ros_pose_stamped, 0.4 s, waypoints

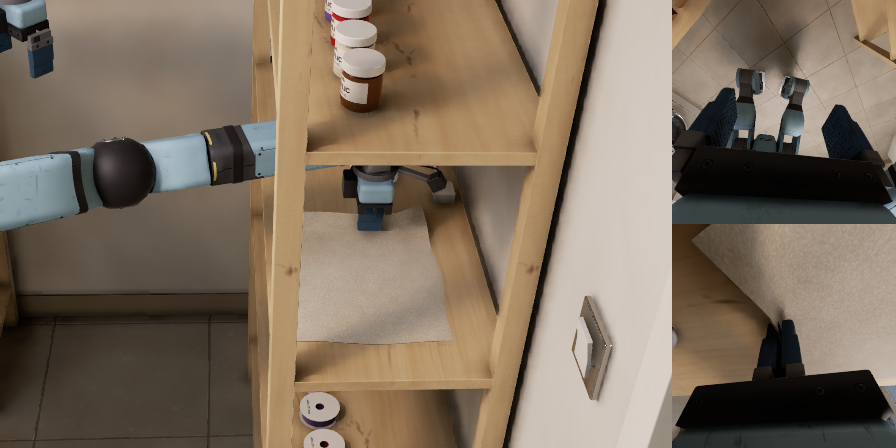R 817 -517 930, 3 3 -100, -71 -70 -4, 2. L 546 -5 1131, 0 0 -100, 0 -100 0, 94. Camera -374 -1369 2002, 64 49 -60, 64 -76 6
right_pose: {position: {x: 0.8167, y: -0.5173, z: 0.9296}, orientation: {x: -0.923, y: 0.384, z: -0.006, w: 0.017}}
right_gripper: {position: 0.0020}
left_pose: {position: {x: 0.5456, y: -0.0049, z: 1.1309}, orientation: {x: -1.000, y: 0.000, z: 0.000, w: 0.000}}
left_gripper: {position: 0.0940}

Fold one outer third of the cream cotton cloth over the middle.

right_pose: {position: {x: 0.8050, y: -0.5273, z: 0.9553}, orientation: {x: -0.919, y: 0.383, z: -0.035, w: 0.086}}
right_gripper: {position: 0.0006}
left_pose: {position: {x: 0.5455, y: -0.0047, z: 1.1314}, orientation: {x: -1.000, y: 0.000, z: 0.000, w: 0.000}}
